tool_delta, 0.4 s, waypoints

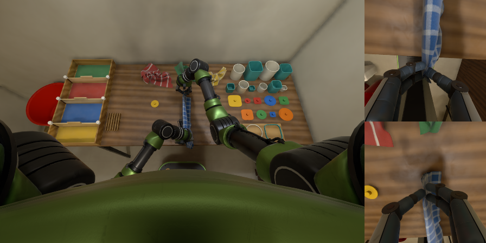R 11 806 511, -1 100 0, 100 1 0, 0, tips 0 -8 143, 12 9 146, -12 8 145. L 13 805 194, 11 99 0, 99 -11 0, 0, tips 0 8 144, 12 -7 145, -12 -8 145. Base. Head 0 69. Camera 905, 0 93 36, 100 0 0

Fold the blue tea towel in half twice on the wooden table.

R500469529495500500500t500501499i500500499m500499499 L500464524499500500501t500499499i500501500m500502499 B500500500 E500500
